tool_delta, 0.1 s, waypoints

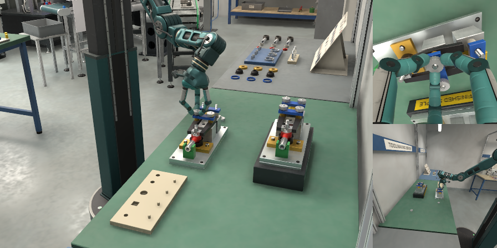R 26 572 1315, 1 100 -1, 92 -1 39, 21, tips 0 -18 151, 16 9 151, -17 10 152. Base. Camera 699, -1 43 90, 100 2 0

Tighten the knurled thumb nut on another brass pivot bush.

R503498497498497598486t500512494i482490490m520489488 B500500500
